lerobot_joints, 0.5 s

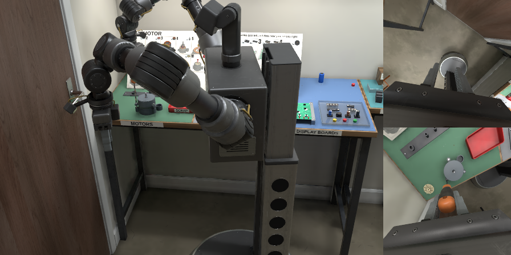R joints -24 137 20 111 -61 34 -104, 447 -441 222, 0 0 -100, -90 44 0, 31. L joints 150 35 -125 117 -73 44 -10, 428 280 303, 0 0 -100, 13 -99 0, 39. Torso joints 655. Base. Camera 165 1321 962, 2 -86 -51, -100 1 -4
{"right_j1.pos": -24.1, "right_j2.pos": 137.2, "right_j3.pos": 20.5, "right_j4.pos": 111.3, "right_j5.pos": -61.0, "right_j6.pos": 34.2, "right_j7.pos": -104.4, "right_grip.pos": 28, "left_j1.pos": 150.3, "left_j2.pos": 35.2, "left_j3.pos": -124.9, "left_j4.pos": 116.6, "left_j5.pos": -73.3, "left_j6.pos": 43.9, "left_j7.pos": -9.9, "left_grip.pos": 36, "t1.pos": 655.2, "forward.pos": 0.0, "left.pos": 0.0, "turn_left.pos": 0.0}

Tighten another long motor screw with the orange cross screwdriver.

{"right_j1.pos": -26.6, "right_j2.pos": 135.0, "right_j3.pos": 25.7, "right_j4.pos": 110.3, "right_j5.pos": -66.1, "right_j6.pos": 33.1, "right_j7.pos": -50.0, "right_grip.pos": 20, "left_j1.pos": 150.3, "left_j2.pos": 35.1, "left_j3.pos": -124.9, "left_j4.pos": 116.5, "left_j5.pos": -73.4, "left_j6.pos": 43.9, "left_j7.pos": -10.0, "left_grip.pos": 36, "t1.pos": 654.7, "forward.pos": 0.0, "left.pos": 0.1, "turn_left.pos": 0.0}
